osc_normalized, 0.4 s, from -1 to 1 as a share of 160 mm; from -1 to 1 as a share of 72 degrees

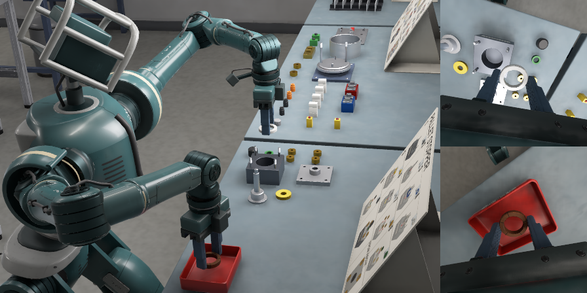R 372 -167 44, 0 0 -100, 30 95 0, 46. L 394 298 121, 0 0 -100, -5 100 0, 46. Base. Camera 798 -1342 943, -28 84 -46, 96 28 -7

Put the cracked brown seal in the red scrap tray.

[-0.004, 0.002, -0.122, 0.000, 0.000, 0.000, 0.35, 0.000, 0.000, 0.000, 0.000, 0.000, 0.000, 0.35, 0.000, 0.000, 0.000]
